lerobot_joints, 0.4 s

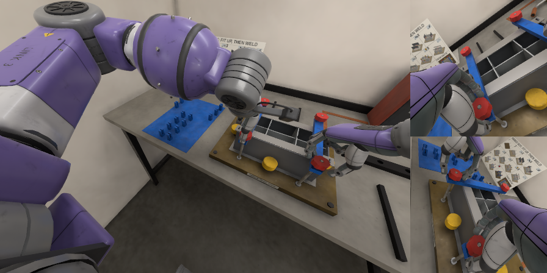R joints 147 52 -118 119 91 -41 17, 488 -101 146, 0 0 -100, 65 76 0, 42, tips 15 18 124, 24 75 125, 6 75 125, -10 40 66. L joints 136 43 -102 127 61 -81 92, 487 93 146, 0 -1 -100, -100 -6 0, 41, tips 15 -19 124, 23 -75 126, 6 -75 125, -10 -40 66. Torso joints 376. Base. Camera 172 42 435, 60 36 -71, 52 -85 0
{"right_j1.pos": 147.3, "right_j2.pos": 52.2, "right_j3.pos": -118.0, "right_j4.pos": 118.6, "right_j5.pos": 91.2, "right_j6.pos": -41.4, "right_j7.pos": 16.8, "right_grip.pos": 43, "right_thumb_x.pos": 15.0, "right_thumb_y.pos": 18.2, "right_thumb_z.pos": 124.2, "right_index_x.pos": 23.6, "right_index_y.pos": 74.9, "right_index_z.pos": 125.4, "right_middle_x.pos": 5.9, "right_middle_y.pos": 74.8, "right_middle_z.pos": 125.4, "right_ring_x.pos": -9.8, "right_ring_y.pos": 40.2, "right_ring_z.pos": 65.6, "left_j1.pos": 135.7, "left_j2.pos": 42.6, "left_j3.pos": -102.1, "left_j4.pos": 127.2, "left_j5.pos": 60.5, "left_j6.pos": -81.1, "left_j7.pos": 92.2, "left_grip.pos": 43, "left_thumb_x.pos": 15.0, "left_thumb_y.pos": -18.9, "left_thumb_z.pos": 124.2, "left_index_x.pos": 23.4, "left_index_y.pos": -75.2, "left_index_z.pos": 125.8, "left_middle_x.pos": 6.5, "left_middle_y.pos": -74.8, "left_middle_z.pos": 125.4, "left_ring_x.pos": -9.9, "left_ring_y.pos": -40.5, "left_ring_z.pos": 65.8, "t1.pos": 376.3, "forward.pos": 0.0, "left.pos": 0.0, "turn_left.pos": 0.0}

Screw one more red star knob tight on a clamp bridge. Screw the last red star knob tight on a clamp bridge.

{"right_j1.pos": 129.0, "right_j2.pos": 50.1, "right_j3.pos": -97.4, "right_j4.pos": 101.7, "right_j5.pos": 120.0, "right_j6.pos": -59.3, "right_j7.pos": -43.1, "right_grip.pos": 44, "right_thumb_x.pos": 14.6, "right_thumb_y.pos": 17.7, "right_thumb_z.pos": 124.3, "right_index_x.pos": 23.6, "right_index_y.pos": 75.1, "right_index_z.pos": 125.5, "right_middle_x.pos": 5.9, "right_middle_y.pos": 74.4, "right_middle_z.pos": 125.4, "right_ring_x.pos": -9.8, "right_ring_y.pos": 40.3, "right_ring_z.pos": 65.4, "left_j1.pos": 137.8, "left_j2.pos": 28.3, "left_j3.pos": -104.6, "left_j4.pos": 118.1, "left_j5.pos": 71.6, "left_j6.pos": -100.9, "left_j7.pos": 127.9, "left_grip.pos": 43, "left_thumb_x.pos": 15.1, "left_thumb_y.pos": -18.8, "left_thumb_z.pos": 124.2, "left_index_x.pos": 23.3, "left_index_y.pos": -75.1, "left_index_z.pos": 125.8, "left_middle_x.pos": 6.5, "left_middle_y.pos": -74.6, "left_middle_z.pos": 125.4, "left_ring_x.pos": -9.9, "left_ring_y.pos": -40.5, "left_ring_z.pos": 65.9, "t1.pos": 377.2, "forward.pos": 0.0, "left.pos": 0.0, "turn_left.pos": 0.0}
